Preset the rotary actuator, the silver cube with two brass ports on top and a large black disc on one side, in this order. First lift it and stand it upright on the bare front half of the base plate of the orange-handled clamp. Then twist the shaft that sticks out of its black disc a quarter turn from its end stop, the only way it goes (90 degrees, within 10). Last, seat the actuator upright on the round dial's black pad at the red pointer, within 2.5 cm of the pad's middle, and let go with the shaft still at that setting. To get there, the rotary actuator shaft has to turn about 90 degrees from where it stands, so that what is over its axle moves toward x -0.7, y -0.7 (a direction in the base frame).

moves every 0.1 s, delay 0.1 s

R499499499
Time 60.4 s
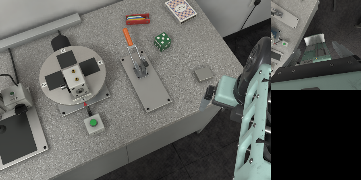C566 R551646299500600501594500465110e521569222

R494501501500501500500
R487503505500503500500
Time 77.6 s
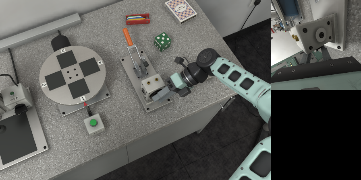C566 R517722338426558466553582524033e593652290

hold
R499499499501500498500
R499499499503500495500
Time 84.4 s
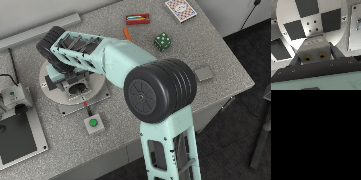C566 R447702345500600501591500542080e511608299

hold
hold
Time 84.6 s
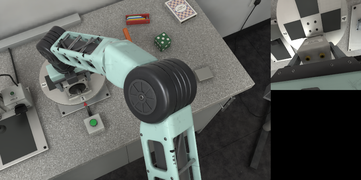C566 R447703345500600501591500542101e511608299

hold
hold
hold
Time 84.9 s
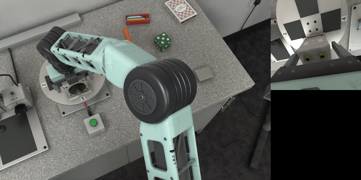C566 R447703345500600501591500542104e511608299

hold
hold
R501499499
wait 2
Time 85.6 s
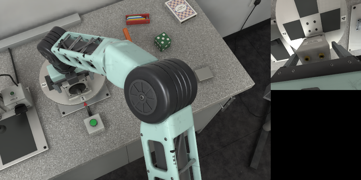C566 R447703345500600501591500542104e511608299

R500484498
R500469499e506490494
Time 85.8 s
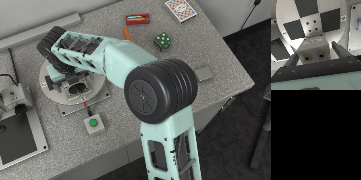C566 R448701344500600501591500542104e511608299

R499458499
R500452499
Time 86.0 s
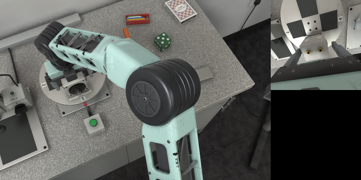C566 R448695344500600501591500542104e512606297

R500453498
R500463499
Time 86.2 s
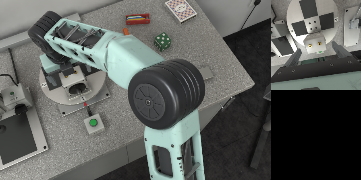C566 R448686344500600501591500542104e513602295

R499474499
R499487499
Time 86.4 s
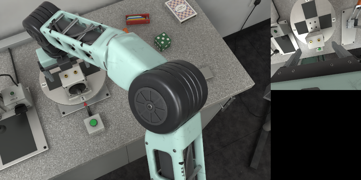C566 R448679344500600501591500542104e514600293

hold
R500499499
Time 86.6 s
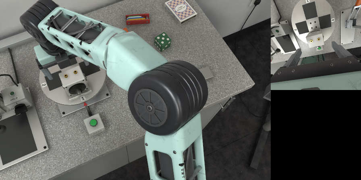C566 R447677344500600501591500542104e513599292

hold
hold
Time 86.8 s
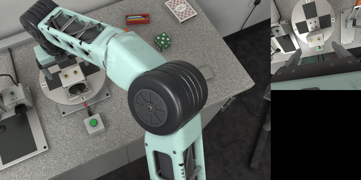C566 R447677344500600501591500542104e513599292

hold
hold
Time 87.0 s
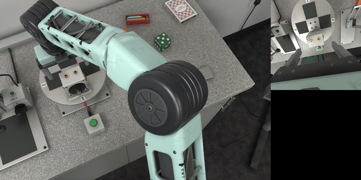C566 R448677344500600501591500542104e513599292

hold
hold
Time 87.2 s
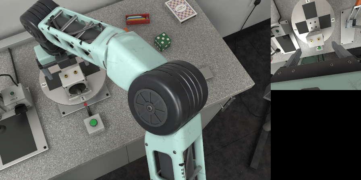C566 R448677344500600501591500542104e513599292

hold
hold
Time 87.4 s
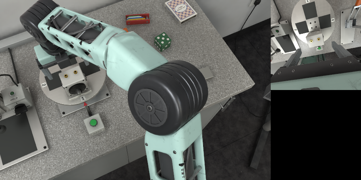C566 R448677344500600501591500542104e513599292

done
